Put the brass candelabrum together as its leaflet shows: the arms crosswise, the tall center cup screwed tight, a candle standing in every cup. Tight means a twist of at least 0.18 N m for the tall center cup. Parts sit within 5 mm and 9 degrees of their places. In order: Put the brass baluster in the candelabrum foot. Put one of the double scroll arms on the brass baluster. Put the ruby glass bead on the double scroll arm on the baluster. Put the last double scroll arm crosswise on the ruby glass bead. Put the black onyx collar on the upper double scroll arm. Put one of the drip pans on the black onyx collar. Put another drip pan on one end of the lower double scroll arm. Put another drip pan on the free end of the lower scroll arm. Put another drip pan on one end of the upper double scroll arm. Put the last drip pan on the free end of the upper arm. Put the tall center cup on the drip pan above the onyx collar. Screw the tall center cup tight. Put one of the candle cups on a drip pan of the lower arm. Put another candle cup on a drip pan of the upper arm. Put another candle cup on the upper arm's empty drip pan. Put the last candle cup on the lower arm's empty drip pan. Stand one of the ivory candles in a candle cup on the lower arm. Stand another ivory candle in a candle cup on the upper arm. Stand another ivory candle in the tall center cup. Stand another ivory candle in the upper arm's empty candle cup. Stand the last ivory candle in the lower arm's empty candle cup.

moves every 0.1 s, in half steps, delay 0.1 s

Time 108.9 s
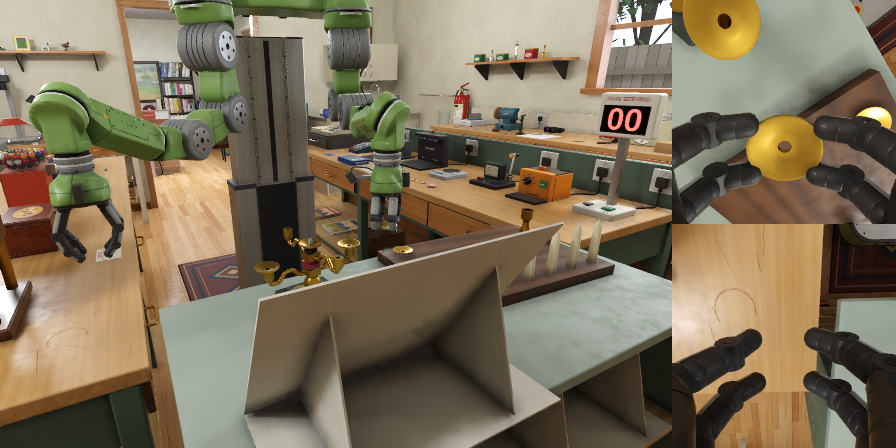C520 R386573427500600501589500546029t518477647i518522647m482522647r482478647e410533497 L525581468501600500522500598033t518525630i518476629m482477629r482523630e514523545

L388484486
L387488495
L386492504
L388498511501498503500
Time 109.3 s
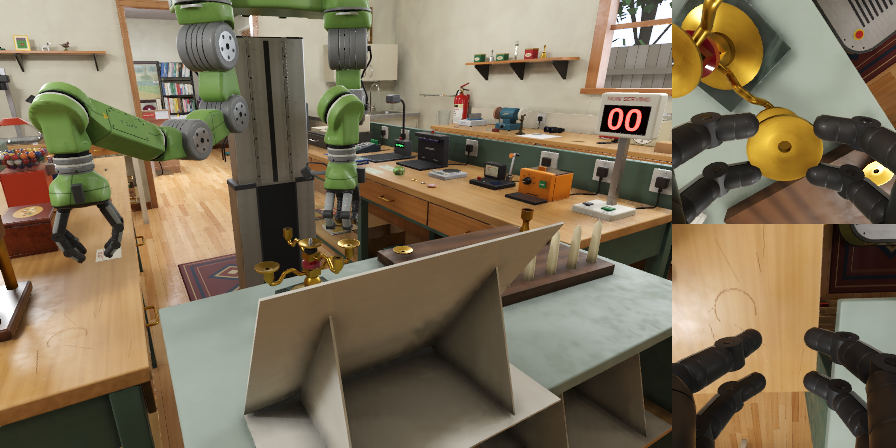C520 R386573427500600501589500546029t518477647i518522647m482522647r482478647e410533497 L500577465501600500522500598033t518525630i518476629m482477629r482523630e507519542

L394500512
L414500511
L440500510
L469500506
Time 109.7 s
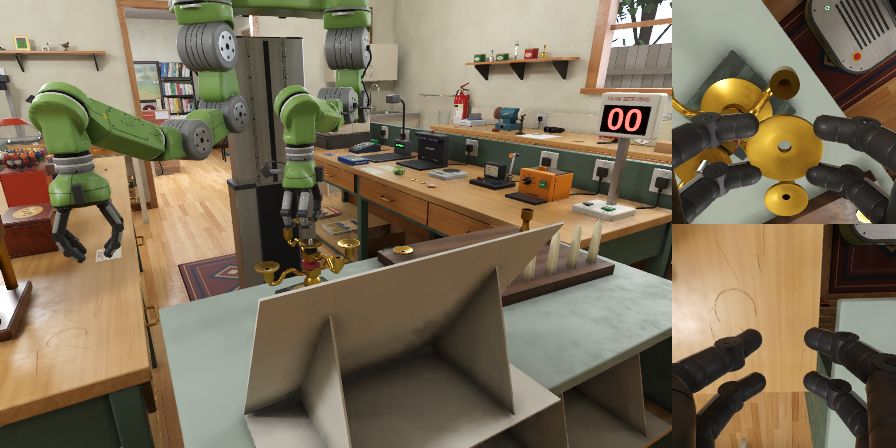C520 R386573427500600501589500546029t518477647i518522647m482522647r482478647e410533497 L479577467501600500521500598033t518525630i518476629m482477629r482523630e500518542

L492502504
L502502504500500500500
hold
L498502503
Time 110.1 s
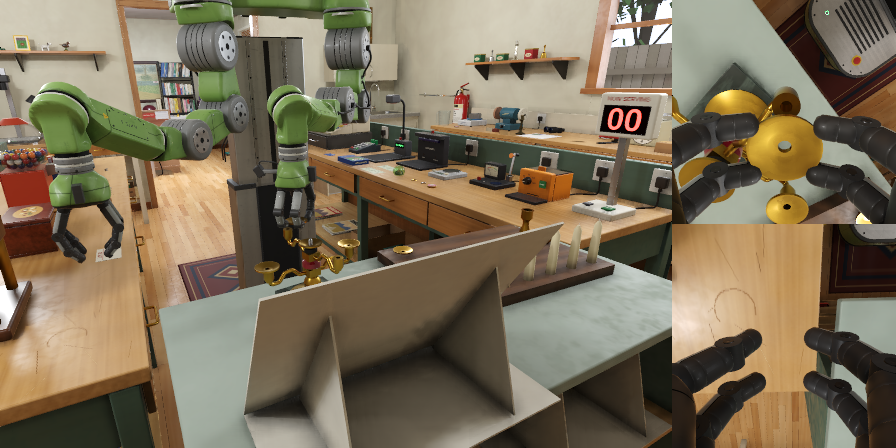C520 R386573427500600501589500546029t518477647i518522647m482522647r482478647e411533497 L477577468500600500521500598033t518525630i518476629m482477629r482523630e499518541

L488506506
L477506509
L474506509
L480508508
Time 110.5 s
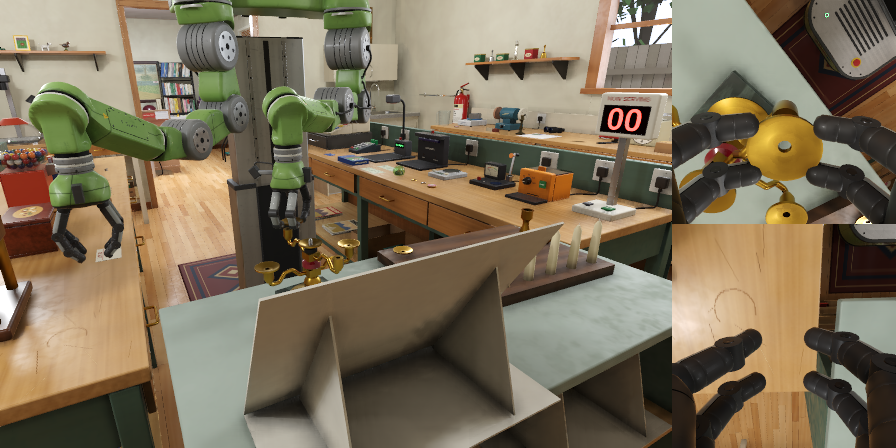C520 R386573427500600501589500546029t518477647i518522647m482522647r482478647e410533497 L474578468501600500521500598033t518525630i518476629m482477629r482523630e498518542

L489512505
L498514503
L502512501
L503510502t500496498i500508497m500507497r500491496
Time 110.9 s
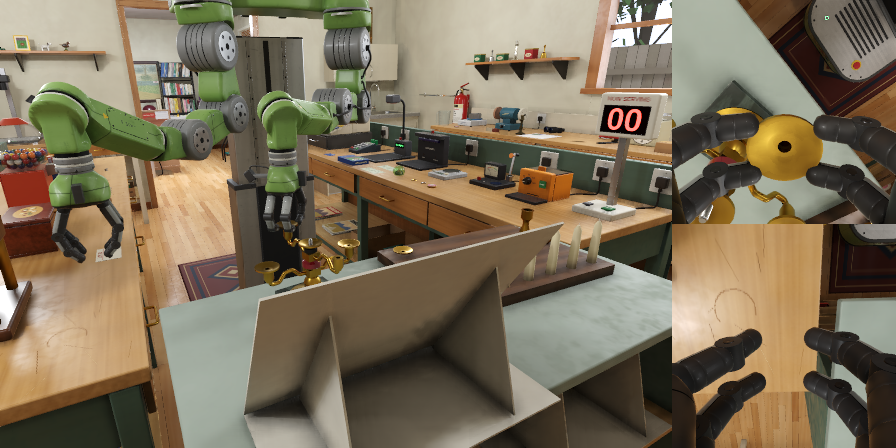C520 R386573427500600501589500546029t518477647i518522647m482522647r482478647e410533497 L472580469500600500521499598033t518525630i518476629m482477629r482523630e497519541

L502506504t500499499i500503499m500503499r500497499
Lt500501500i500499500m500499500r500501500
Lt500501500i500499500m500499500r500501500
Lt500502500i500498500m500498500r500501500
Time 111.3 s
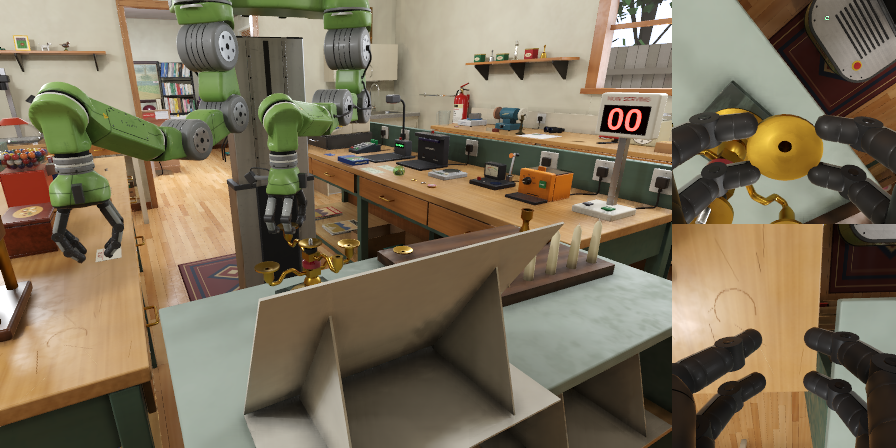C520 R386573427500600501589500546029t518477647i518522647m482522647r482478647e410533497 L472581469500600500521500598036t518527630i518475630m482476630r482525630e497519542

Lt500502500i500498500m500498500r500502500
Lt500506500i500494500m500494500r500506500
Lt500504500i500493500m500493500r500507500
Lt500503501i500495501m500495501
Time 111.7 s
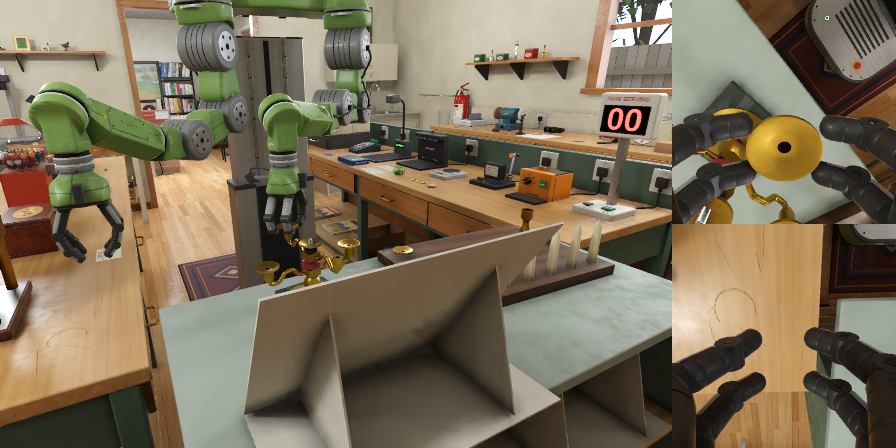C520 R386573427500600501589500546029t518477647i518522647m482522647r482478647e410533497 L472581469500600500521500598044t518531630i518471630m482472630r482529630e497519542

Lr500502501
hold
hold
L502480504
L507458507i500501500
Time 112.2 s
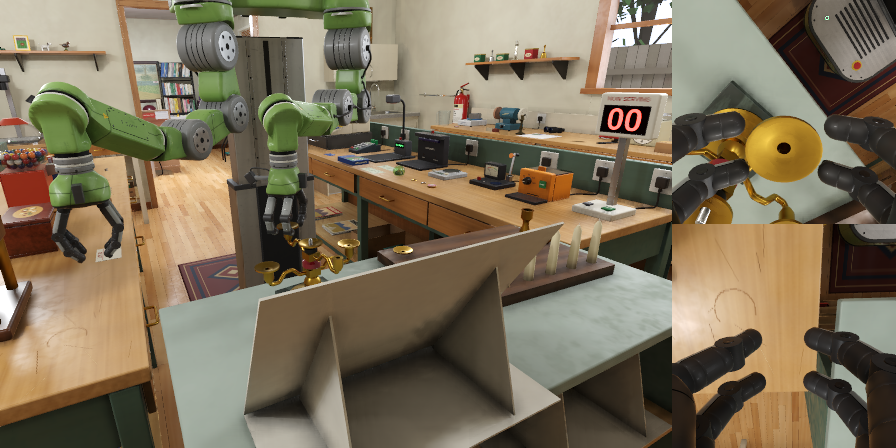C520 R386573427500600501589500546029t518477647i518522647m482522647r482478647e410533497 L472580469500600500521499598049t518533631i518467631m482468631r482532631e497519542

L525446517t500497500i500505499m500504499r500496499
L547450530t500498500i500501500m500501500r500499500e520510524
L560466536t500497500i500505499m500505499r500495499e524514531
L566488538t501500500i500499501m500499501r500501500e524520531
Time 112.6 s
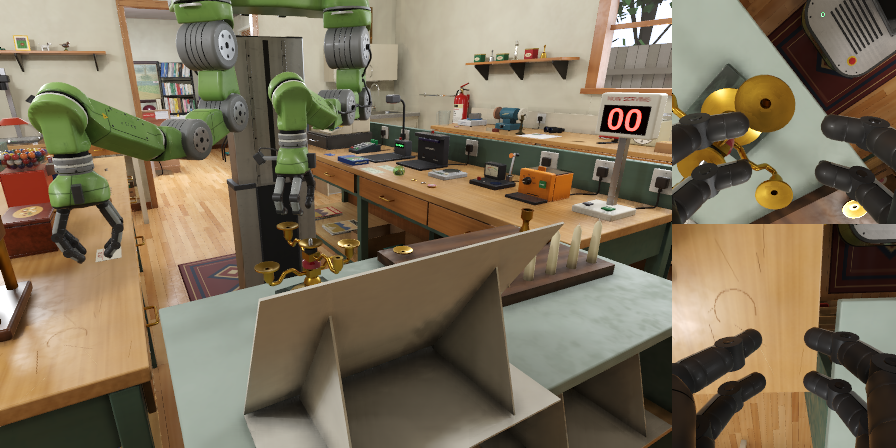C520 R386573427500600501589499546029t518477647i518522647m482522647r482478647e410533497 L478569473500600500521500598045t518531631i518470630m482470630r482530631e500520545

L577508541503502499500i500499500m500499500
L584520543
L585538546501502498500t500501500
L579552544m500499500
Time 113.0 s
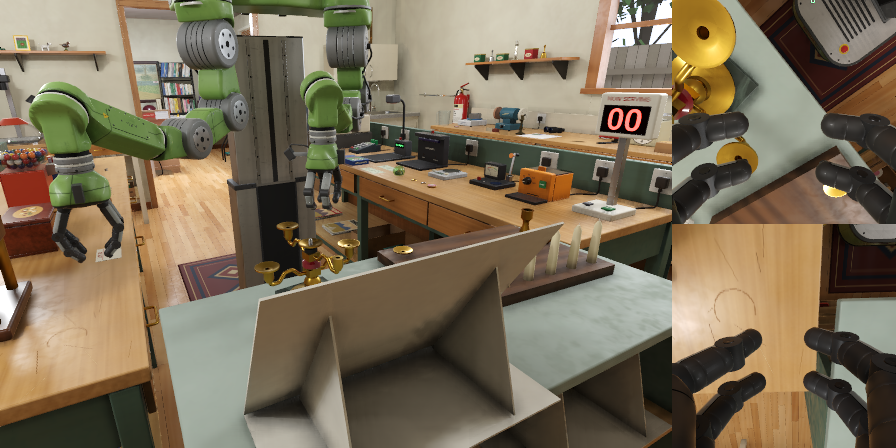C520 R386573427500600501589500546029t518477647i518522647m482522647r482478647e410532497 L495571481500600500522500598045t519531631i518469630m482470630r482531631e505525554

L575562542500502500500
L570568539
L563574536
L552574531
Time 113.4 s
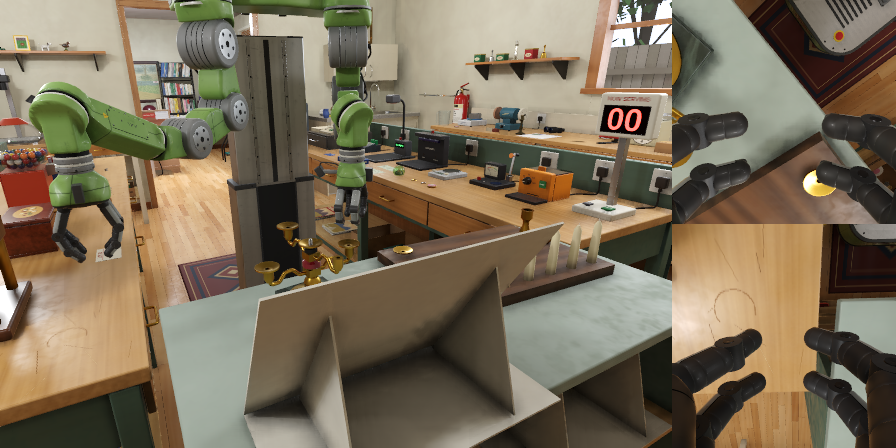C520 R386573428500600501589500546029t518477647i518522647m482522647r482478647e410533497 L510584489499600500523500597046t519531631i518469630m482469630r482531631e509533565

L531564519
L512548508
L502526504
hold
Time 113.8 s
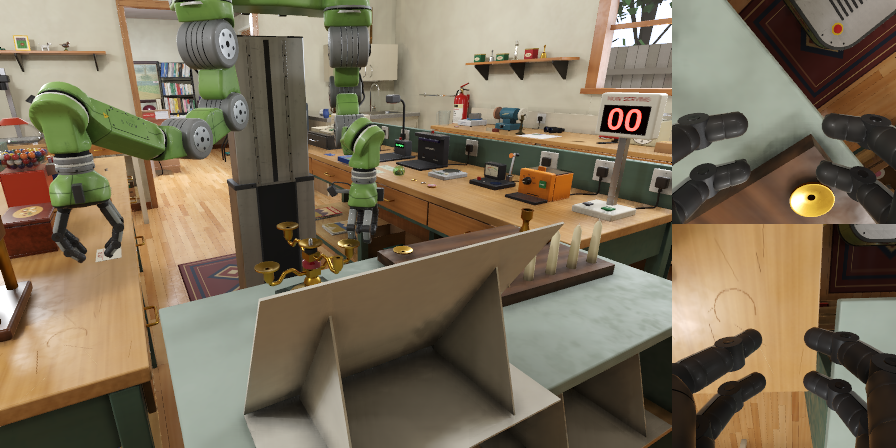C520 R386573427500600501589500546029t518477647i518522647m482522647r482478647e410533497 L516596492500600500523500597046t519531631i518469630m482469630r482531631e509538569

hold
hold
B501501500
B504509500
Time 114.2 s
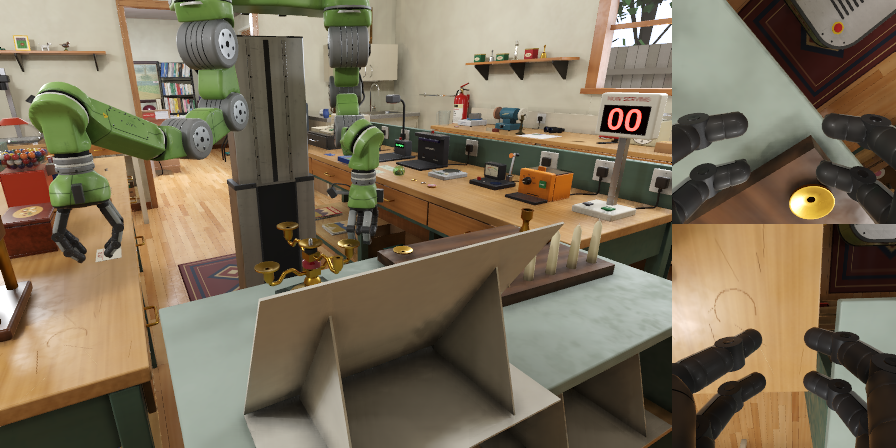C520 R386573428500600501589500546029t518477647i518522647m482522647r482478647e410533497 L516596493500600500523500597046t519531631i518469630m482469630r482531631e509539569

B509523500
B515537499
B519544499
L515506503 B520545499
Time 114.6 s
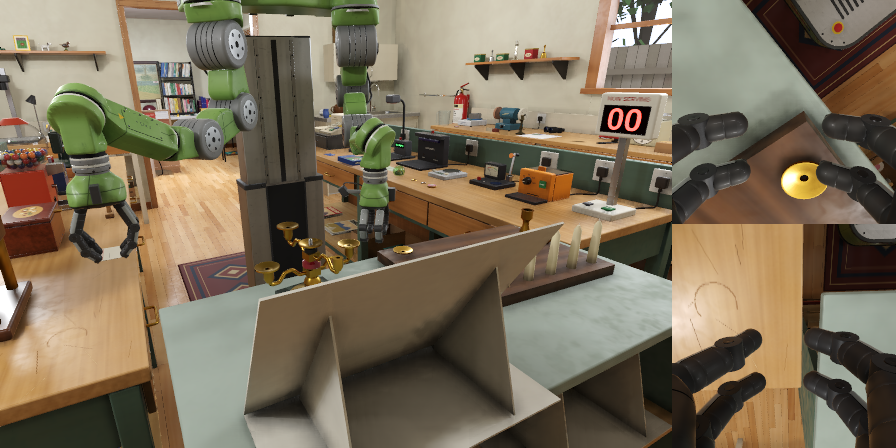C520 R396574429501600501589499546029t518477647i518522647m482522647r482478647e420532499 L526596494501600500523500597046t519531631i518469630m482469630r482531631e518539570

B516539499
B510526499
hold
hold
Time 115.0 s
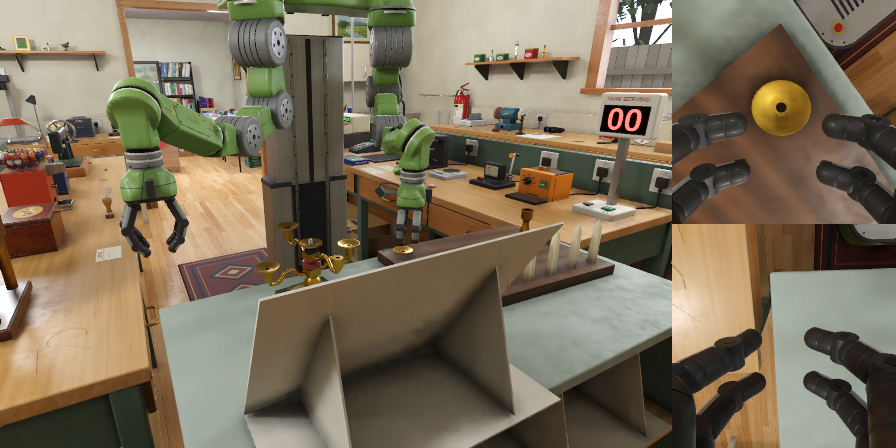C520 R416572430499600501589501546029t518477647i518522647m482522647r482478647e437533500 L545597495499600500524500597046t519531631i518469630m482469630r482531631e536539571

hold
hold
hold
hold
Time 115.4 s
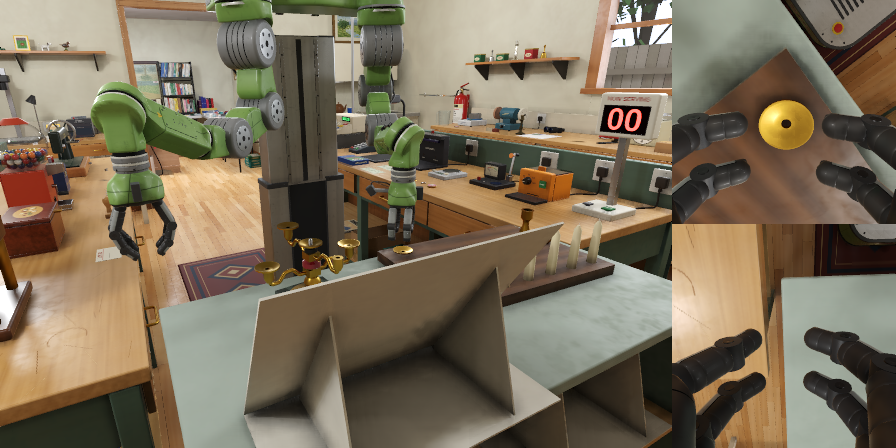C520 R410574430501600501589499546029t518477647i518522647m482522647r482478647e437533500 L540596494501600500524500597046t519531631i518469630m482469630r482531631e535539571

hold
hold
hold
hold
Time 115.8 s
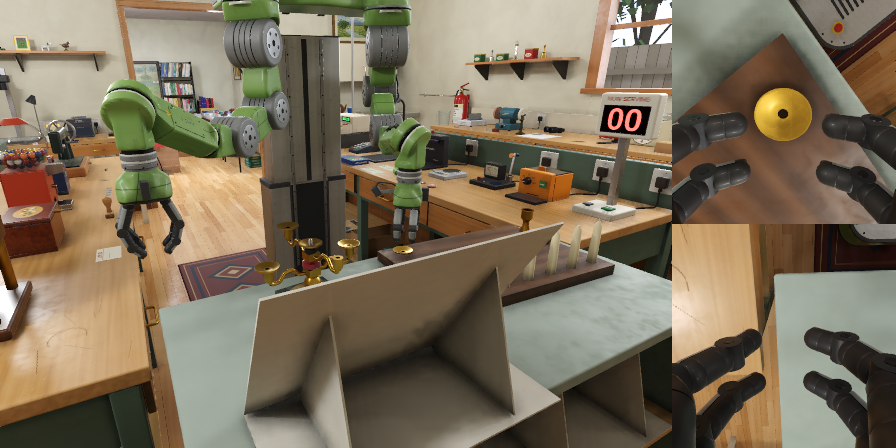C520 R413573430500600501589500546029t518477647i518522647m482522647r482478647e437533500 L543597495500600500524500597046t519531631i518469630m482469630r482531631e536539571

L493512503
L493528503500502500500
L497538505
L499540504
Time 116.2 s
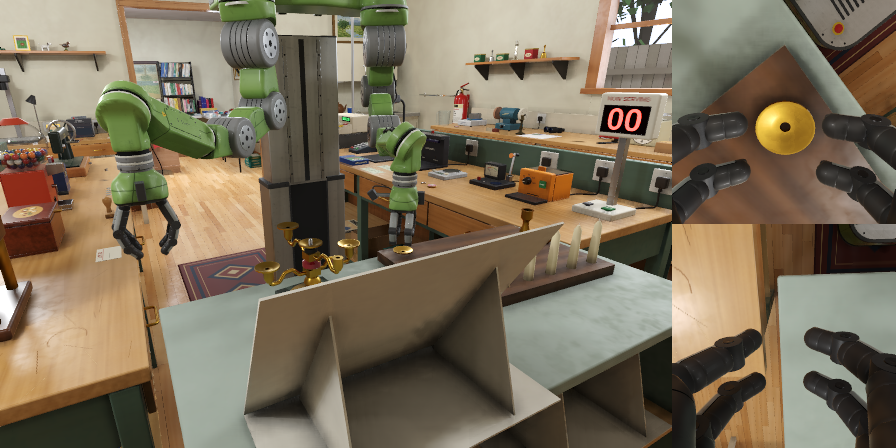C520 R412573430500600501589499546029t518477647i518522647m482522647r482478647e437533500 L541600495500600500524500597046t519531631i518469630m482469630r482531631e536540571

L498536503498500499500
L498530503
L498518503
hold
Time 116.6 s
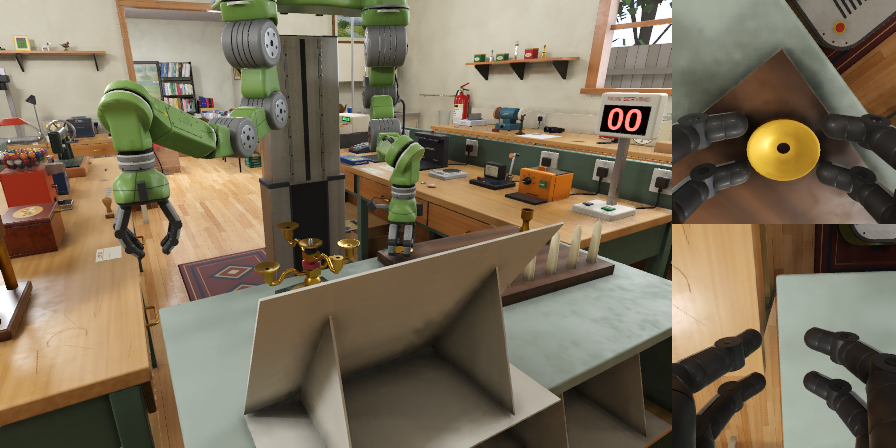C520 R412573430500600501589500546029t518477647i518522647m482522647r482478647e437533500 L540607495501600500525500597046t519531631i518469630m482469630r482531631e536542572

hold
Lt500499500i500503500m500503500r500497500
Lt500493500i500508500m500508500r500492500
Lt500489500i500511500m500511500r500489500
Lt500495500i500505500m500501500r500498500
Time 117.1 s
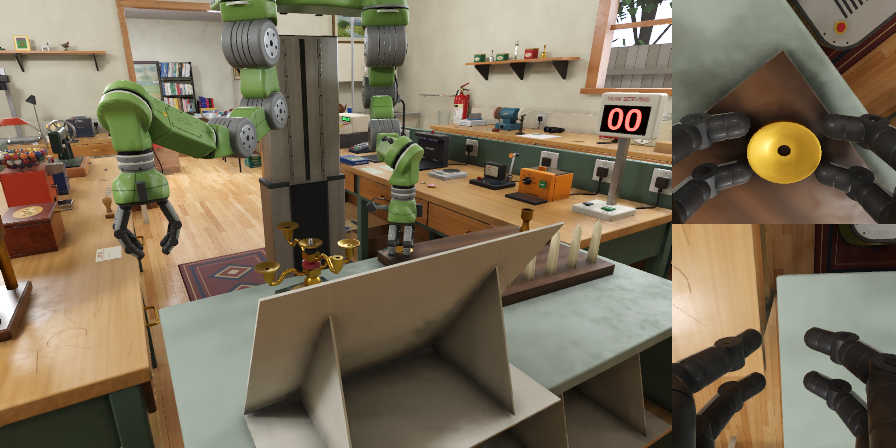C520 R412573430500600501589500546029t518477647i518522647m482522647r482478647e437533500 L540607495501600500525500597041t519529631i518472630m482472630r482528631e536542572

Lt500502500i500501500m500501500r500499500
Lt500500498i500505497m500505497r500494497
Lt500496497i500510495m500511495r500489495
Lt500494497i500511496m500511496r500488495
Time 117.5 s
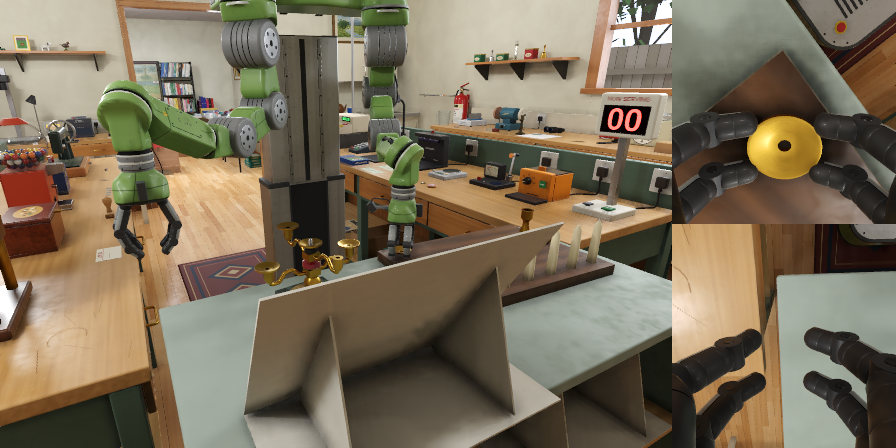C520 R412573430500600501589500546029t518477647i518522647m482522647r482478647e437533500 L540607495501600500525500597035t519526631i518476631m482475630r482525631e536542572

Lm500509497
Li500509497
L501500503
L501490503i500509496m500509497
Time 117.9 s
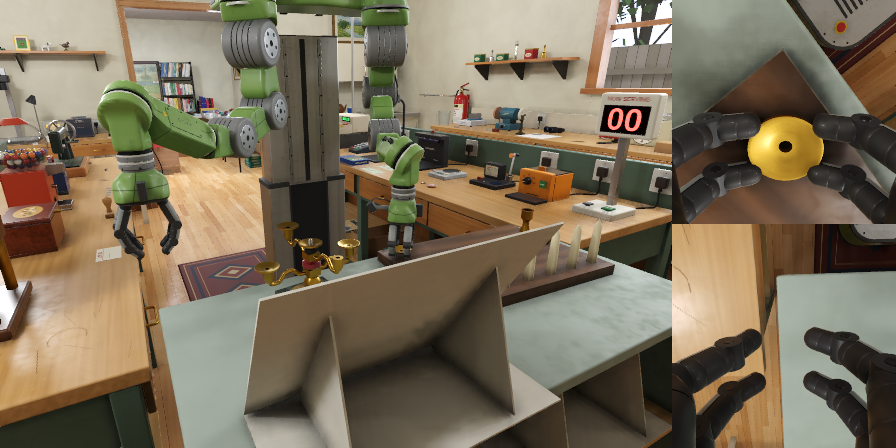C520 R412573430500600501589500546029t518477647i518522647m482522647r482478647e437533500 L540607495501600500525500597032t519525630i518477630m482477629r482524630e536542572

L502480501r500488495
L500474500
L500472500t500495498i500510496
L499482502m500510496
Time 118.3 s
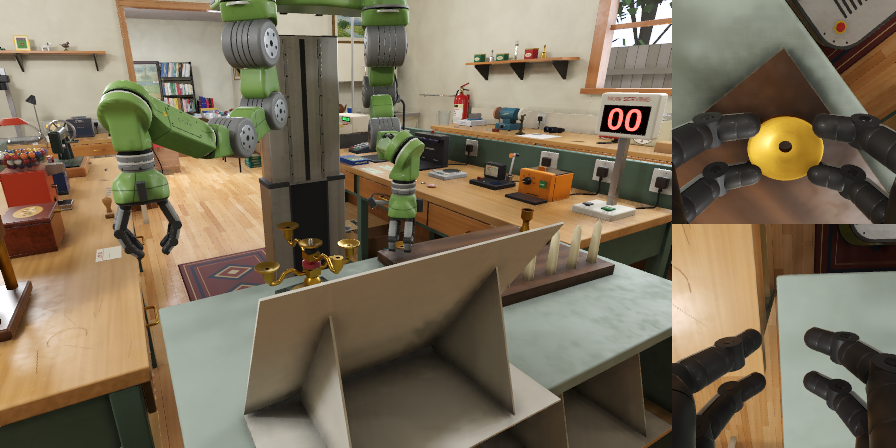C520 R412573430500600501589500546029t518477647i518522647m482522647r482478647e437533500 L540603495501600500524500597032t519525630i518477630m482477630r482524630e536541572

Lr500487495
Lt499494498
L502502501
hold
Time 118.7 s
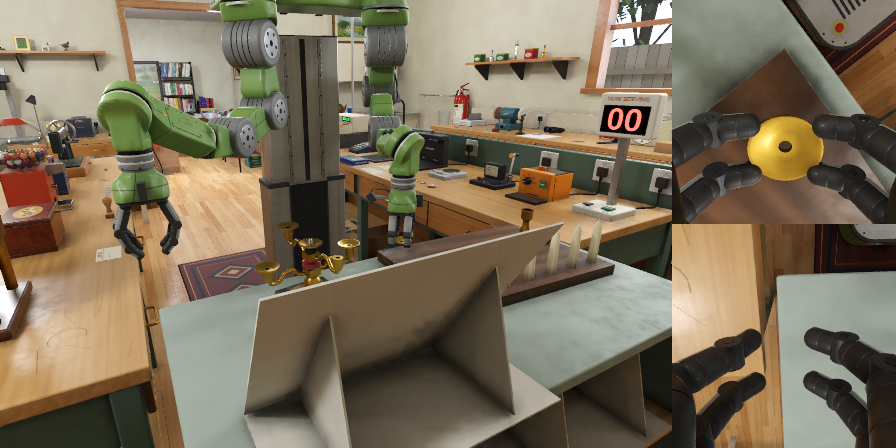C520 R412573430500600501589500546029t518477647i518522647m482522647r482478647e437533500 L540601495501600500525500597032t518525630i518477630m482477630r482524630e536540572

hold
L491488484
L482472463
L470454441500502500500
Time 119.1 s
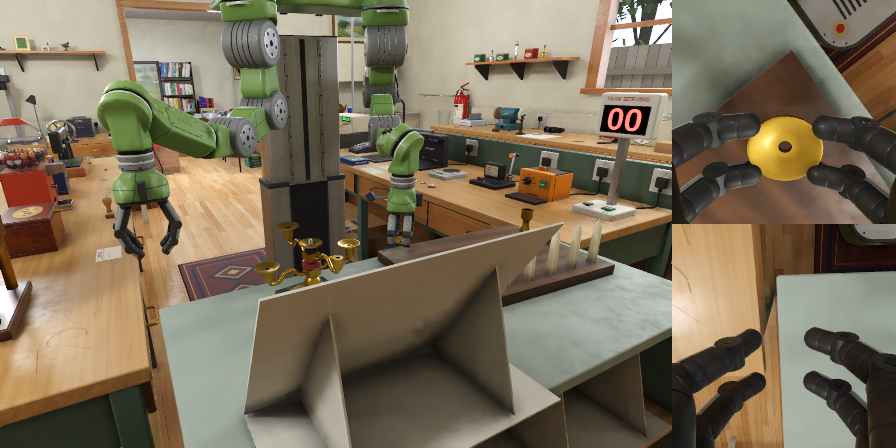C520 R412573430500600501589500546029t518477647i518522647m482522647r482478647e437533500 L539599492501600500524500597032t518525630i518477630m482477630r482524630e536540570

L460446427
L453444417
L451448416499502502500
L450452413499502502500
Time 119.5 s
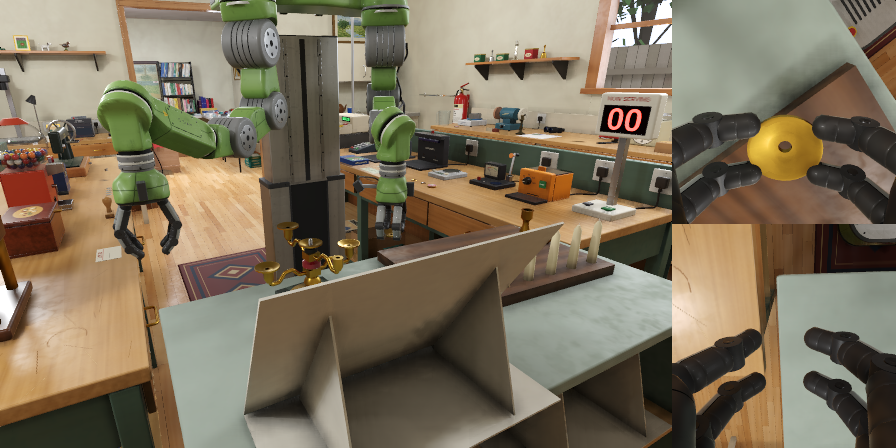C520 R412573430500600501589500546029t518477647i518522647m482522647r482478647e437533500 L530588476501600500525499597032t518525630i518477630m482477630r482524630e534534555

L452456414
L452458411499502502500
L452462407
L451468406497502501500
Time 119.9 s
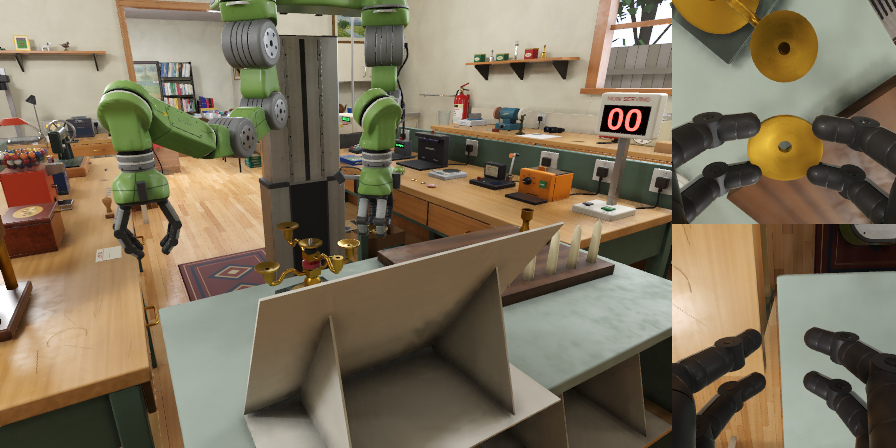C520 R412573430500600501589500546029t518477647i518522647m482522647r482478647e437533500 L520578457500600501527499596032t518525630i518477630m482477630r482524630e530525535

Re499494497 L451476408e471456408
L449482407497502501500
L450484410
L460488427
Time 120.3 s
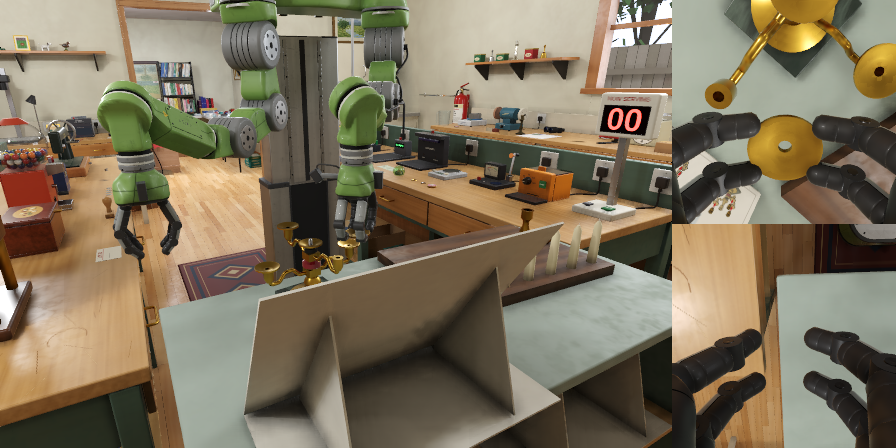C520 R412573430500600501589500546029t518477647i518522647m482522647r482478647e437533500 L509573436501600502528498596032t518525630i518477630m482477630r482524630e524515514

L473494450
L487500477
hold
L502504504497502501500
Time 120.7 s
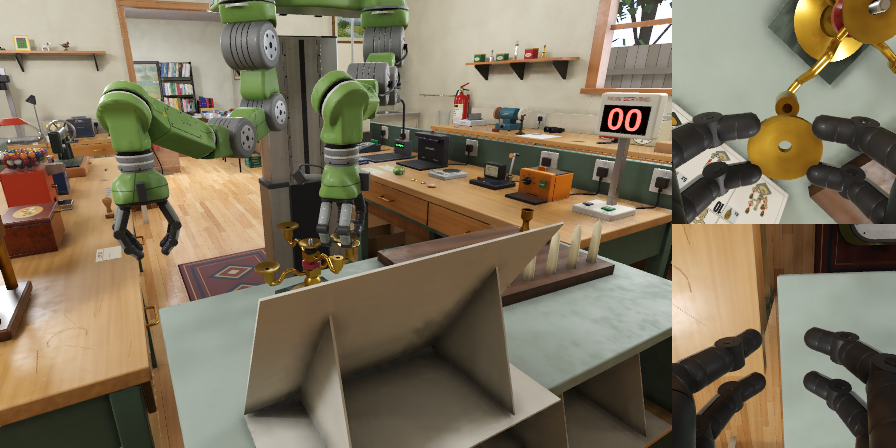C520 R412573430500600501589500546029t518477647i518522647m482522647r482478647e437532500 L503571427501600501528498596032t518525630i518477630m482477630r482524630e519504502

L503502502497502501500
hold
L501504503
L494510505
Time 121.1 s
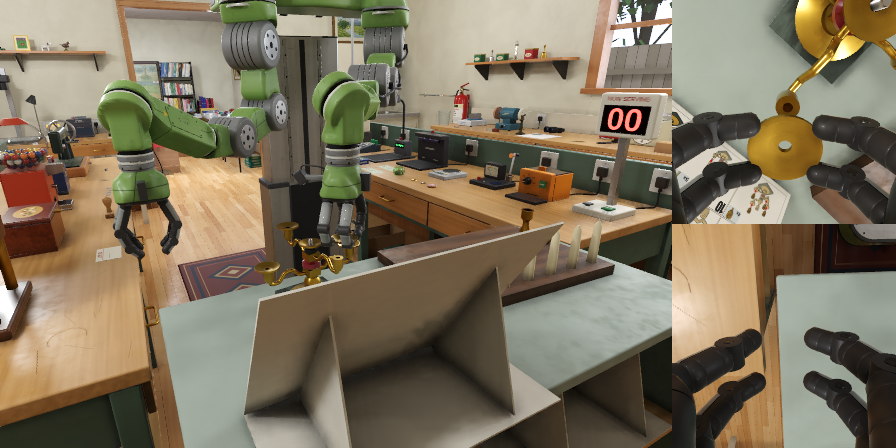C520 R412573430500600501589500546029t518477647i518522647m482522647r482478647e437532500 L503572427500600500529500596032t518525630i518477630m482477630r482524630e520505502

L488518511
L487520513
L490520510i499511495m499510496
L495524507
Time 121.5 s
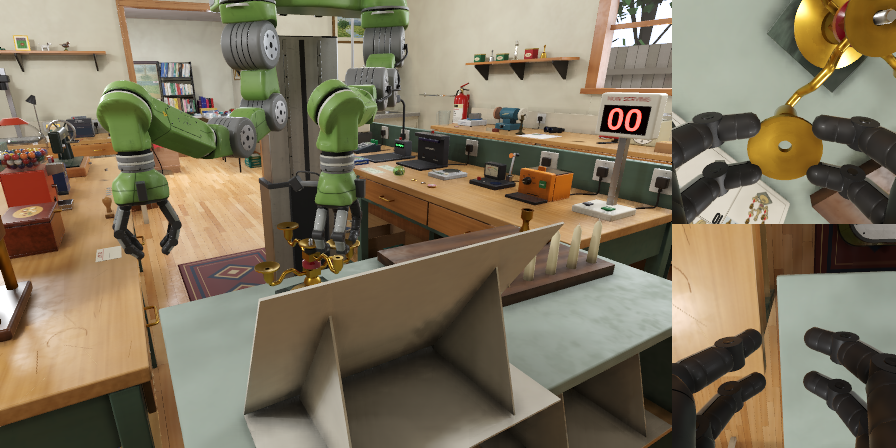C520 R412573430500600501589500546029t518477647i518522647m482522647r482478647e437532500 L501575428500600500529500596032t518525630i518477630m482477630r482524630e519507503

L498530506
L499522502
L502512501t500496498i499508497m499508497r499490496
L501504503t500499499i500503499m500503499r500496499
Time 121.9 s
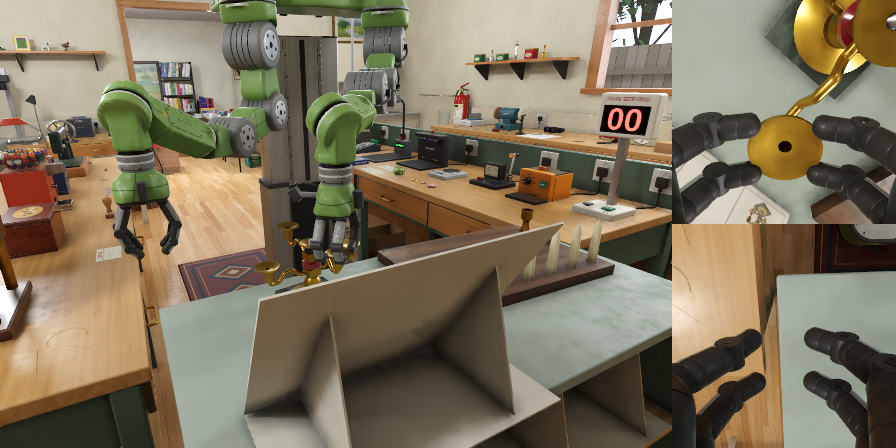C520 R412573430500600501589500546029t518477647i518522647m482522647r482478647e437532500 L500580428500600500529500596032t518525630i518477630m482477630r482524630e518509503

L501502506t500501500i500499500m500499500r500501500
Lt500501500i500499500m500499500r500501500
Lt500502500i500499500m500499500r500501500
Lt500502500i500498500m500498500r500502500
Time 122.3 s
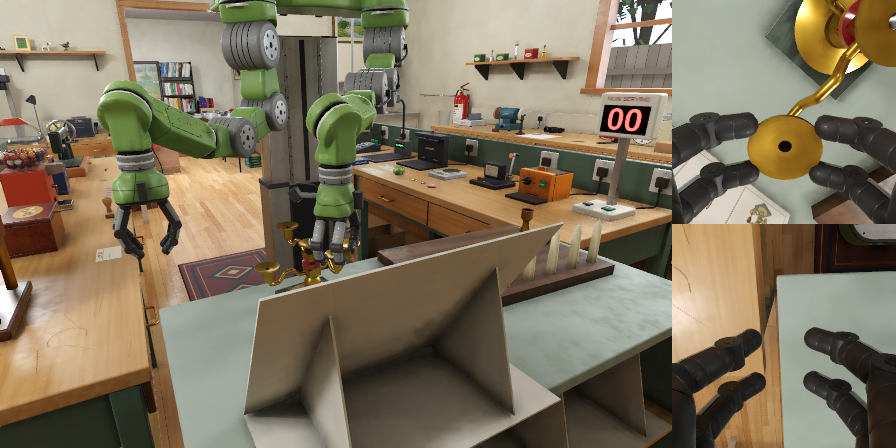C520 R412573430500600501589500546029t518477647i518522647m482522647r482478647e437532500 L500580428500600500529500596035t518527630i518475630m482475630r482526630e518509503

Lt500506501i500494500m500494500r500505500
Li500492500m500492500r500507500
Lm500494500r500505500
Lt500501500i500497501r500502500
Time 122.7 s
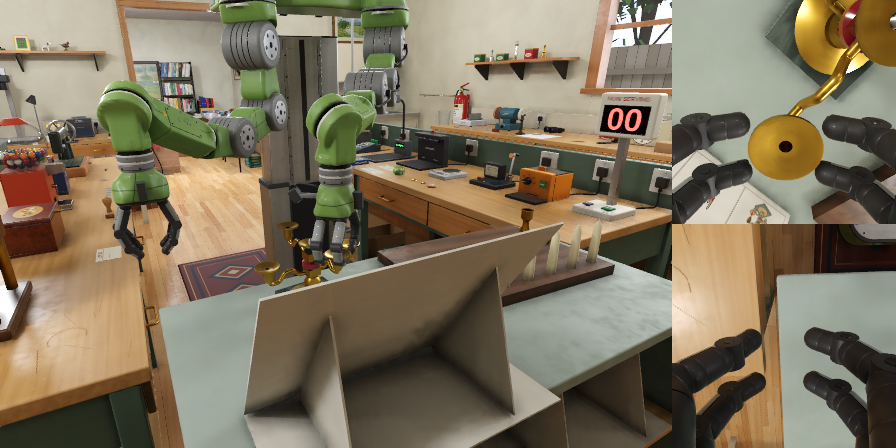C520 R412573430500600501589500546029t518477647i518522647m482522647r482478647e437532500 L500580428500600500529500596047t518532631i518469630m482469630r482531631e518509503

hold
hold
Lm500500501
Lt501499500
L502500504
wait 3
L502476504
L502454504
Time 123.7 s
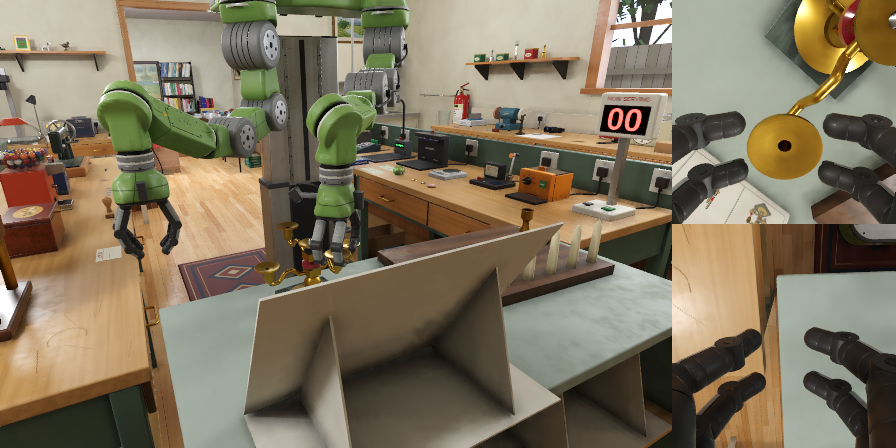C520 R412573430500600501589500546029t518477647i518522647m482522647r482478647e437532500 L501580428500600500529500596048t519532631i518468631m482468631r482532631e518509503

L501448503
L501458506
L501474503
L501492503
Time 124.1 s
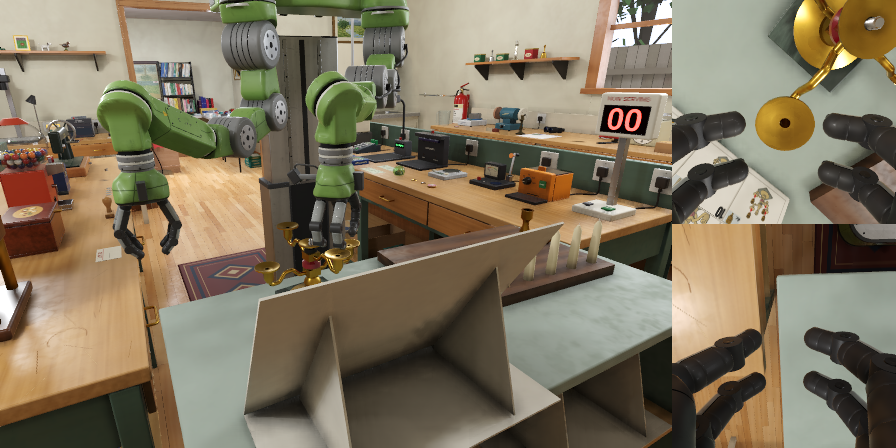C520 R412573430500600501589500546029t518477647i518522647m482522647r482478647e437532500 L501570428500600500529500596048t519532631i518468631m482468631r482532631e518505504

hold
hold
Lt500502502i500499502m500499502r500501502
Lt500510509i500490509m500490509r500510509
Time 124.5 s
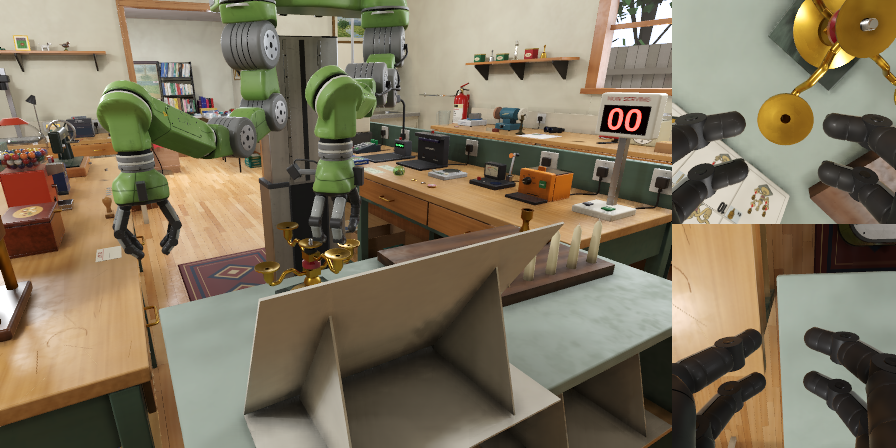C520 R412573430500600501589500546029t518477647i518522647m482522647r482478647e437532500 L501569428500600500529500596048t519532631i518468631m482467631r482532631e518504503

Lt500522515i500475515m500475515r500526516
Lt500535513i500469514m500469514r500531514
Li500474507m500474507r500526507
Lt499518501i500482501m500482501r500518501
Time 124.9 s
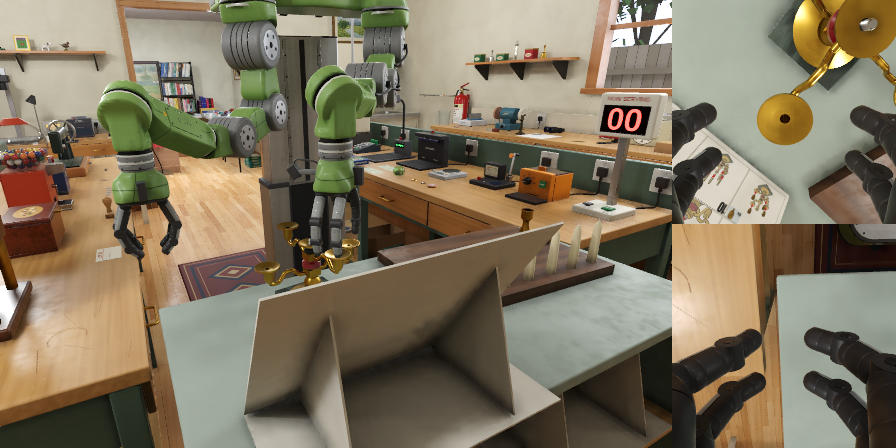C520 R412573430500600501589500546029t518477647i518522647m482522647r482478647e437532500 L501569428500600500529500596106t519561647i518439647m482439647r482561647e518504503

Lt499508499
hold
hold
L522498517500496500500t500490500i500506500m500506500r500494500e513512513
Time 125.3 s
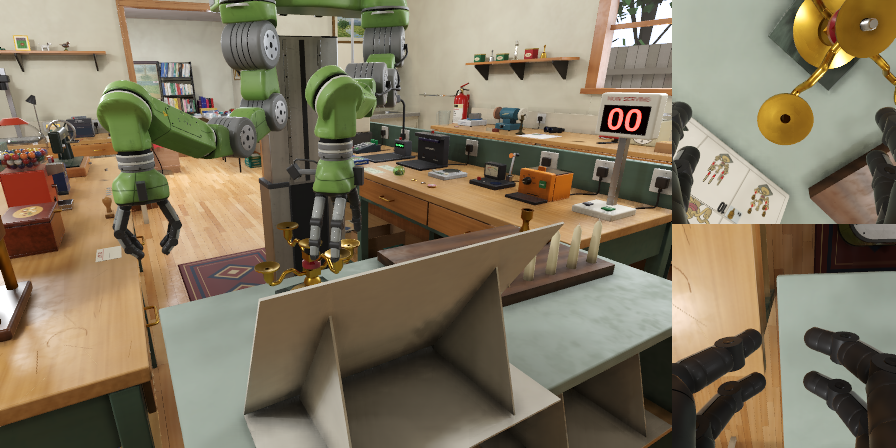C520 R412573430500600501589500546029t518477647i518522647m482522647r482478647e437532500 L501569428500600500529500596126t518574647i518426647m482426647r482574647e518504503

L547496534500492500500t500486500i500512500m500512500r500488500e525530531
L570498553500488500500i500511500m500511500r500489500e538544550
Re499496497 L586498569500484500500t500493499i500510499m500511499r500490499e545540562
L596498575500482500500t500495500i500511500m500511500r500489500
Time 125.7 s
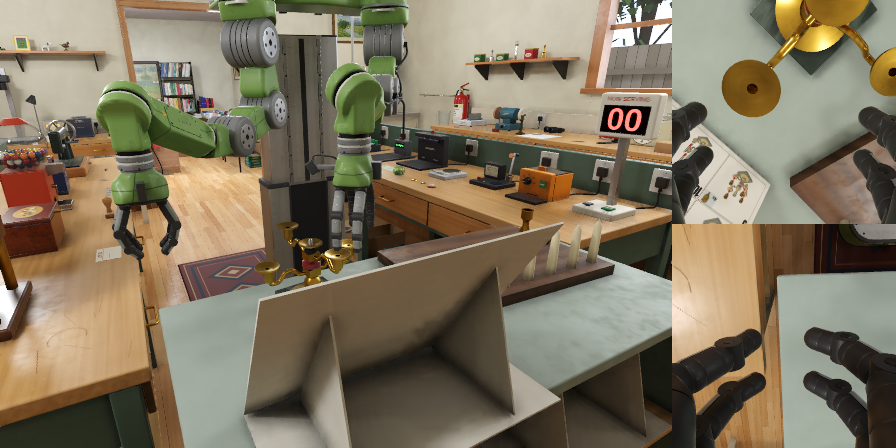C520 R412573430500600501589499546029t518477647i518522647m482522647r482478647e437532500 L511568435500600500522500597106t518560647i518438647m482438647r482562647e523511510

L597496574502482501500t500495500i500511500m500511500r500489500
L597498571503484499500t500495500i500512500m500512500r500488500
L596500568503484499500t500494500i500511500m500512500r500489500
L597500567503482499500t500493500i500511500m500512500r500489500
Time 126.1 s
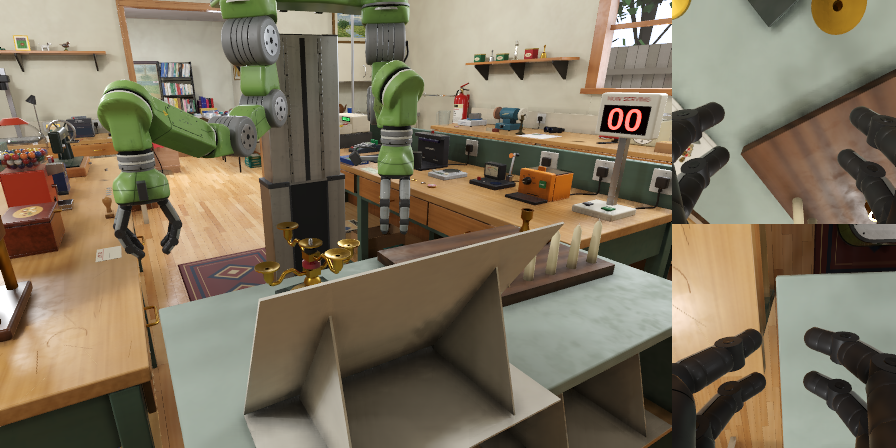C520 R412573430500600501589500546029t518477647i518522647m482522647r482478647e437532500 L531567450500600499510501599086t518554646i518451647m482452647r482549647e533518525

L597498567503482499500t500492500i500512500m500512500r500488500
L598498569503484499500t500492500i500512500m500512500r500488500
L598502569503484499500t500491500i500512500m500511500r500488500e529510546
L596504568503482499500t500491500i500505500m500505500r500495500e526516540
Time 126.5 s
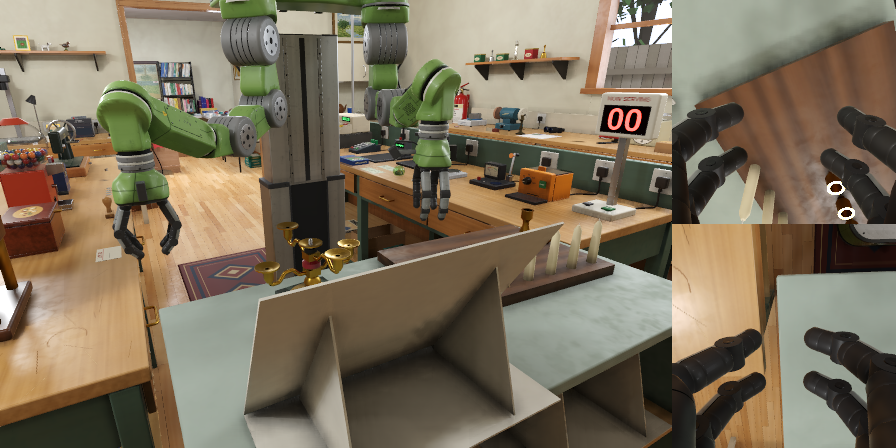C520 R412573430500600501589499546029t518477647i518522647m482522647r482478647e437532500 L552566464500600499498501600063t518544646i518465647m482466647r482535647e540520538

L597506567501482498500t500489500i500504500m500504500r500495500e526518537
Re499496497 L596504565501484498500t500499500i500502499e523512533
L596506565501484498500t500497499i500510498m500509498r500490498e523506530
Re501492498 L596510568503482499500t500498500i500501500m500501500r500499500e522506527
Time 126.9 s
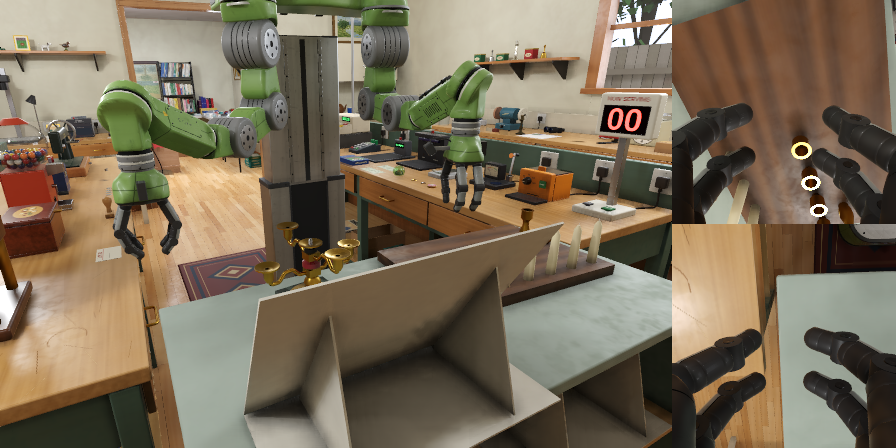C520 R412573430500600501589500546029t518477647i518522647m482522647r482478647e437533500 L572567477500600499486501599049t518536647i518470646m482471647r482529647e545524547

L596514568500482500500t500495500r500501500
L596516568500484500500t500496501
L596516568501484498500t500499500i500502500m500501500r500499500
L593518566501482498500t500494499i500510498m500510498r500490498
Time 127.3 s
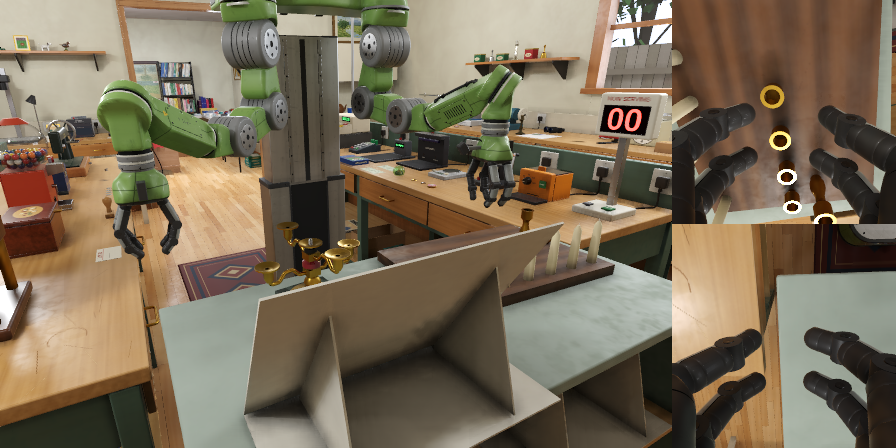C520 R412573430500600501589500546029t518477647i518522647m482522647r482478647e437532500 L592569491499600499474500596044t518531647i518471647m482472647r482528647e550527553

L591522565501482498500t500498500i500499500m500499500r500501500
L591522565501484498500
L593522566501484498500i500494501
L595524563501484498500
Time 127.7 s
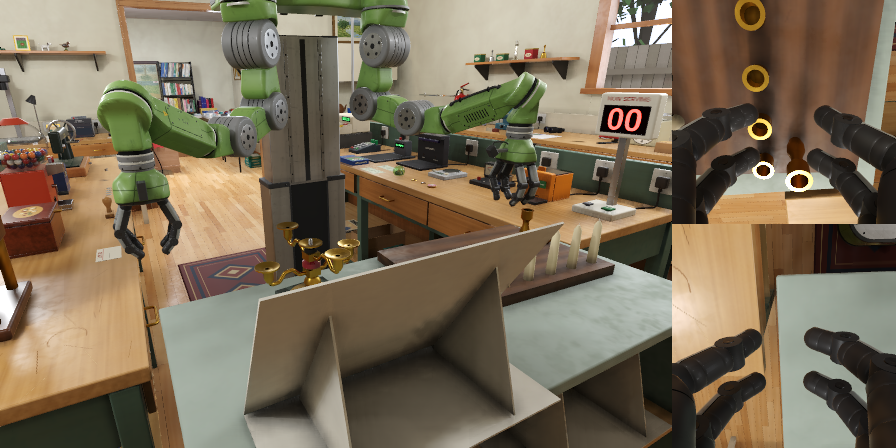C520 R412573430500600501589500546029t518477647i518522647m482522647r482478647e437532500 L612573505499600500462500592040t518529647i518473646m482473646r482527646e556528556

L593524559499484497500
L574518548499488497500
L550512537499490497500
L523506520
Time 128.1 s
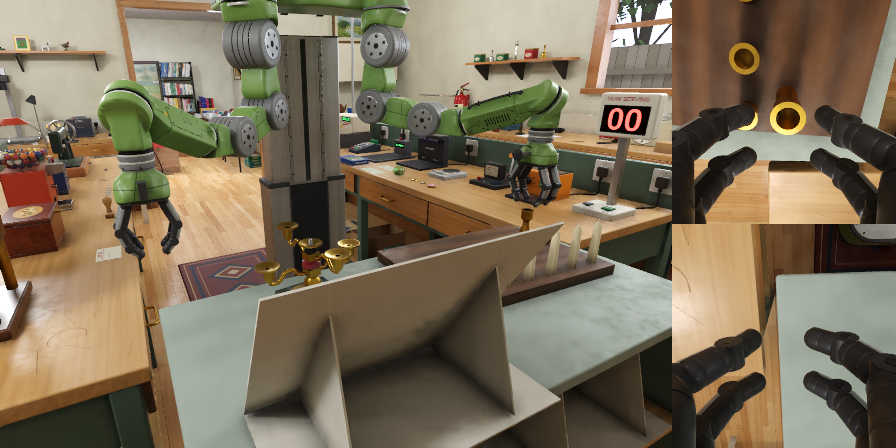C520 R413573430500600501589500546029t518477647i518522647m482522647r482478647e437532500 L629578516499600500453500588042t518529647i518471647m482471647r482529647e565529557

hold
L499500502
hold
L499506502
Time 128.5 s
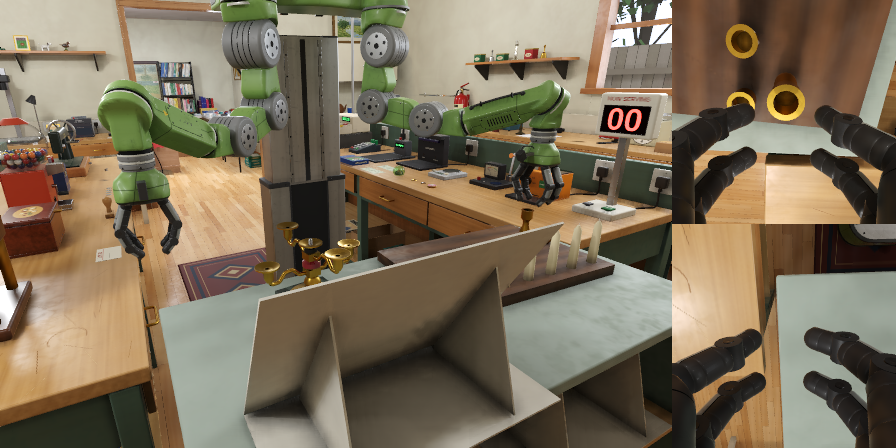C520 R412573430500600501589500546029t518477647i518522647m482522647r482478647e437532500 L631578517500600500451500587042t518529647i518471647m482471647r482529647e567530557

L501522503
L501540503
L501546503
L499540502500500500500
